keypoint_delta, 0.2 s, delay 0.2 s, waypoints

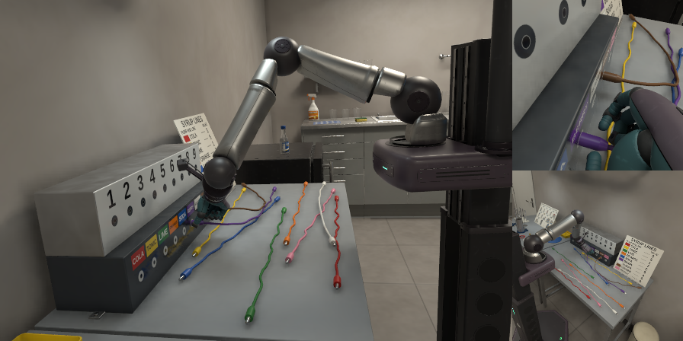R -188 364 1019, -49 87 11, 22 0 98, 15, tips 17 25 106, 17 68 108, 7 43 73, -10 41 63, -22 40 56. Base. Camera 416, -1 21 98, 100 7 0

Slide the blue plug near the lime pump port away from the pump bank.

R500460440502500508498500492t501505500i501492500m500500500r500498504l501499504 B500500500
